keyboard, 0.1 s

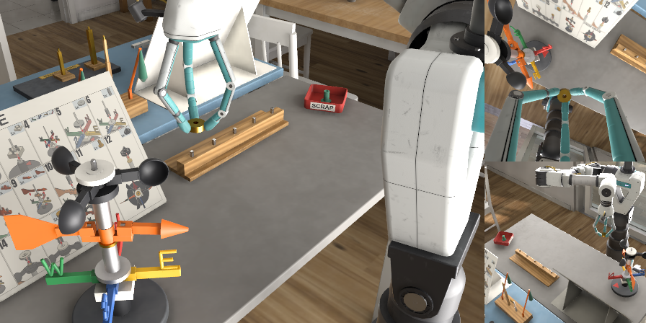R -73 418 743, 0 100 0, 72 1 70, 23, tips 0 -19 198, 14 9 198, -16 9 198. Base. Camera 1462, 0 55 83, 100 0 0

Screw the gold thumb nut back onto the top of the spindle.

> a18 r12 s17 q1 x15
